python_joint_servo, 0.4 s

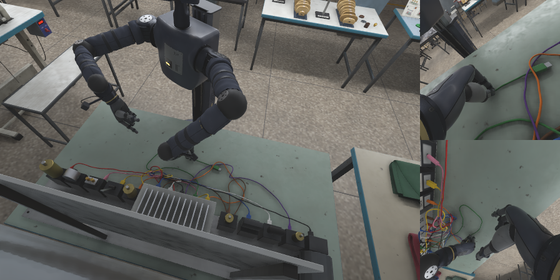R joints 81 25 -82 101 -80 67 -32, 449 93 150, -24 91 -34, 9 -33 -94, 71, tips 15 -12 123, 15 104 124, 6 43 74, -10 41 66, -22 40 59. L joints -63 134 27 104 -49 74 51, 351 330 14, -6 17 -98, 93 36 0, 0, tips 15 -45 124, 17 -51 125, 6 -45 63, -10 -43 56, -22 -41 51. Torso joints 648. Base. Camera 684 677 862, -46 -34 -82, -65 76 5
right.servo_j([1.421, 0.434, -1.429, 1.761, -1.393, 1.177, -0.560])
right.gripper.move(0.071)
right.move_thumb(0.015, -0.012, 0.123)
right.move_index(0.015, 0.104, 0.124)
right.move_middle(0.006, 0.043, 0.074)
right.move_ring(-0.010, 0.041, 0.066)
right.move_little(-0.022, 0.040, 0.059)
left.servo_j([-1.105, 2.333, 0.476, 1.814, -0.852, 1.298, 0.896])
left.gripper.move(0.000)
left.move_thumb(0.015, -0.045, 0.124)
left.move_index(0.017, -0.051, 0.125)
left.move_middle(0.006, -0.045, 0.063)
left.move_ring(-0.010, -0.043, 0.056)
left.move_little(-0.022, -0.041, 0.051)
torso.move(0.648)
base.move(0.000, 0.000, 0.000)

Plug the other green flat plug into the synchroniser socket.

right.servo_j([1.421, 0.433, -1.428, 1.759, -1.392, 1.178, -0.562])
right.move_index(0.016, 0.106, 0.124)
right.move_middle(0.006, 0.044, 0.074)
left.servo_j([-1.131, 2.374, 0.502, 1.800, -0.825, 1.283, 0.910])
left.move_thumb(0.016, -0.058, 0.119)
left.move_index(0.019, -0.038, 0.120)
left.move_little(-0.021, -0.041, 0.051)
